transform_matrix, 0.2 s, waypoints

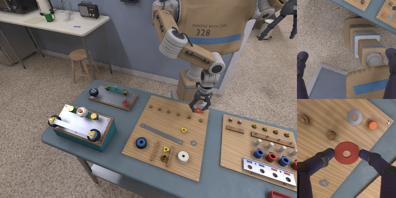R 356 -99 966, 1 0 -100, -4 100 0, 38, tips 0 -27 146, 0 28 147. L 282 203 1341, 0 0 -100, 0 -100 0, 126, tips 0 75 146, 0 -74 147. Base. Camera 915 -449 1653, -70 8 -71, 11 99 0
right matrix: -0.999 -0.039 0.006 0.356 -0.039 0.999 0.002 -0.099 -0.006 0.002 -1.000 0.966; gripper: 0.038; thumb: 0.000 -0.027 0.146; index: 0.000 0.028 0.147
left matrix: 1.000 0.001 -0.002 0.282 0.001 -1.000 -0.002 0.203 -0.002 0.002 -1.000 1.341; gripper: 0.126; thumb: 0.000 0.075 0.146; index: 0.000 -0.074 0.147
base: 0.000 0.000 0.000

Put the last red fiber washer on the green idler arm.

right matrix: -0.997 0.082 0.000 0.338 0.082 0.997 0.001 -0.124 0.000 0.001 -1.000 0.978; gripper: 0.024; thumb: 0.000 -0.021 0.145; index: 0.000 0.018 0.144
left matrix: 1.000 0.001 -0.001 0.282 0.001 -1.000 0.000 0.202 -0.001 0.000 -1.000 1.341
